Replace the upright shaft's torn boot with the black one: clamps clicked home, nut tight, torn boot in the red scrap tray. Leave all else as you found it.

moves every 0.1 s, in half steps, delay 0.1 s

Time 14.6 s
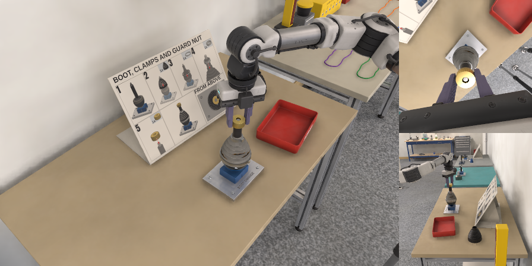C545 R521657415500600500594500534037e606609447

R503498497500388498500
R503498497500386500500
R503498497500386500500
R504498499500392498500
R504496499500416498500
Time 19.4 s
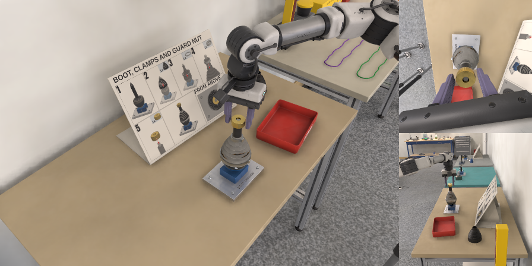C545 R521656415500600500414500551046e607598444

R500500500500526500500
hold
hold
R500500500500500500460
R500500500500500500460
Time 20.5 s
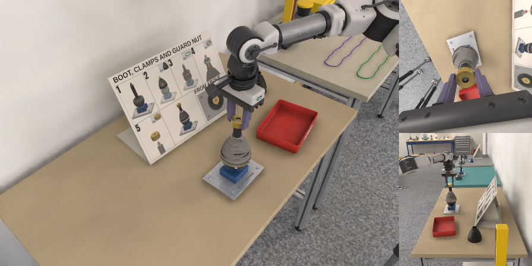C545 R521656415500600500429500571037e608596443

R502496500500466500500
R502494500500432500500
R502494500500402500500
R502494500500388500500
R502496500500386500500
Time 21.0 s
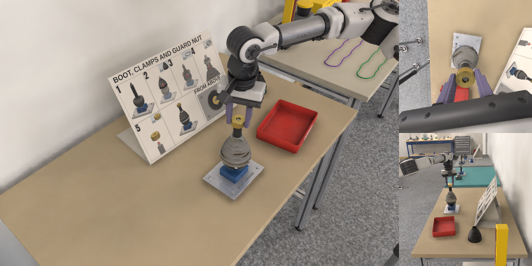C545 R521656415500600500403500523037e607598444

R502496500500384500500
R502496500500384500500e493528506
R502496500500384500500
R502496500500386500500
R502496500500386500500
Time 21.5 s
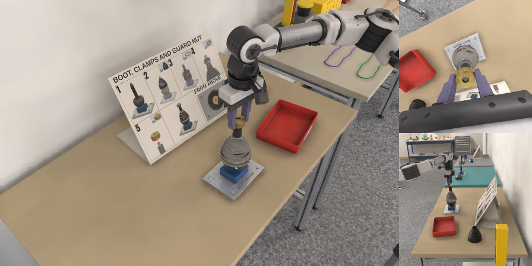C545 R521656415500600500431500428037e606605446

R502496500500384500500
R502496500500384500500
R502496500500384500500
R502496500500386500500
R502496500500386500500
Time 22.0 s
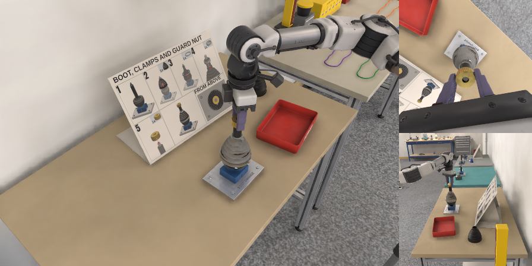C545 R521656415500600500527500404037e606610447

R502496500500384500500
R502498500500384500500
R502498500500384500500
R501498498500386500500e502492500
R501498498500386500500
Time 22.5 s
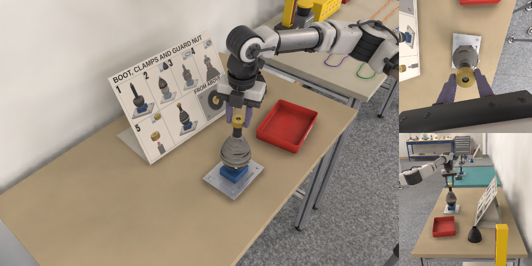C545 R521656415500600500596500474037e605613447

R501498498500384500500
R502498500500384500500
R502498500500384500500
R501498498500384500500e498498499
R501498498500384500500e506480499
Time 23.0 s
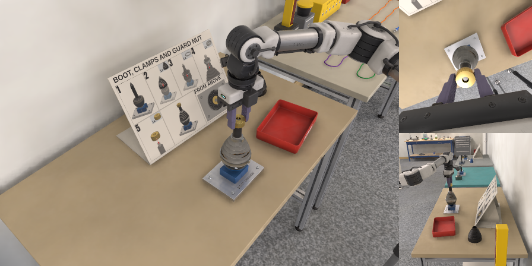C545 R521656415500600500572500569037e604614447

R502498500500386500500
R502498500500390500500
R502496500500414500500
R502494500500446500500
R502494500500474500500
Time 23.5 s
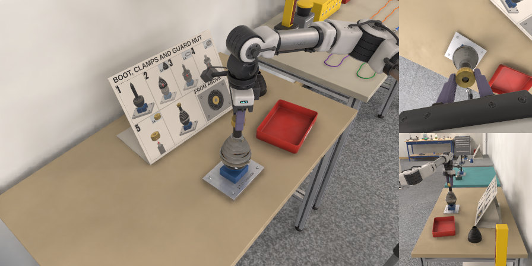C545 R521656415500600500491500600037e605613447

hold
hold
R502496500
R502500500500500500514
R502500500500500500510
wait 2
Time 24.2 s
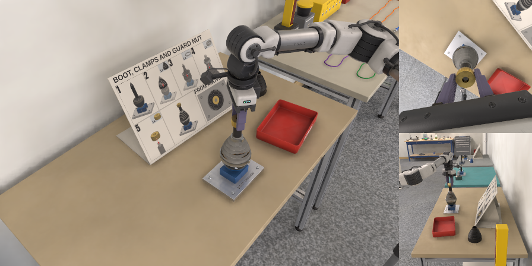C545 R521656415500600500483500599038e605613447

R500500500500504500500
R500502500500516500500
R500502500500536500500
R500500500500568500500
R500498500500596500500
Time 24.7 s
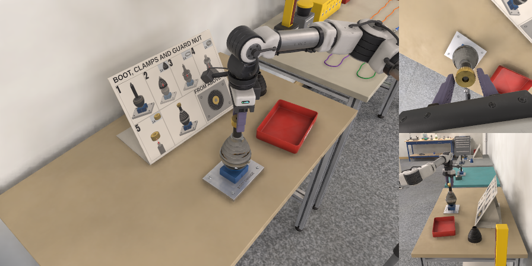C545 R521656414500600500496500600047e605613447

R500500500500612500500
R500500500500616500500
R500500500500616500500
R500500500500614500500
R500500500500614500500
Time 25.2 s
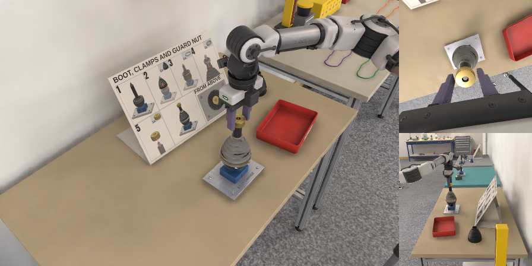C545 R521656414500600500579500561047e605609446

R500500500500616500500
R500500500500616502500
R500498500500614502500
R500498500500614500500
R500500500500616500500
